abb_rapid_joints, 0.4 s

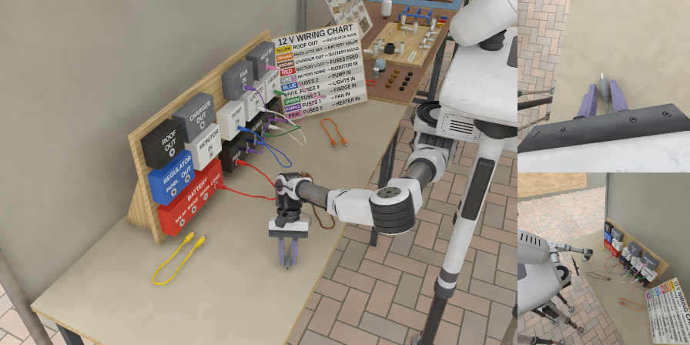R joints -90 99 109 120 110 94 36, 540 330 15, -19 47 -86, 93 38 0, 24. Torso joints 662. Base. Camera 145 1166 1051, 39 -69 -61, -88 -46 -4
MoveAbsJ [-90.5,98.8,108.8,120.4,110.3,93.5,36.3], vmax, fine, tool0;
g_MoveTo 23.8;
Set_torso [662.5];
Set_base [0.0,0.0,0.0];

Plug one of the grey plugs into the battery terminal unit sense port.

MoveAbsJ [-90.4,98.8,108.8,120.3,110.2,93.5,36.3], vmax, fine, tool0;
g_MoveTo 0.0;
